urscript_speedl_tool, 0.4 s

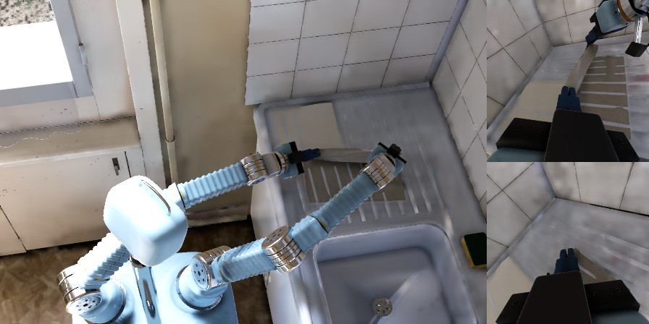R 506 1741 1074, 41 58 70, 79 15 -59, 2. L 268 1745 1060, 82 34 46, 30 41 -86, 2. Camera 2672, 3 86 51, 100 -3 0

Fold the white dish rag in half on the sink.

speedl(in_tool([-0.090, 0.061, -0.005, -0.14, -0.23, -0.13]), a=5) # right
rq_move(240) # right
speedl(in_tool([-0.041, 0.096, 0.001, -0.32, -0.20, -0.36]), a=5) # left
rq_move(255) # left
